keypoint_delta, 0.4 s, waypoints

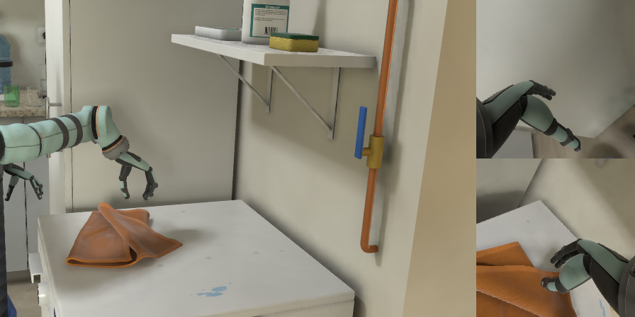R -219 441 1315, -2 100 -1, 95 3 31, 31, tips 13 18 104, 18 61 105, 4 61 105. L -663 628 1780, 0 100 0, -92 0 -39, 81, tips 13 10 103, 18 -89 104, 3 -89 105. Camera 1390, 1 25 97, 100 -6 0

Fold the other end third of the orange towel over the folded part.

R601494428495500488498502506t500500500i500500500m500501500 L500500500
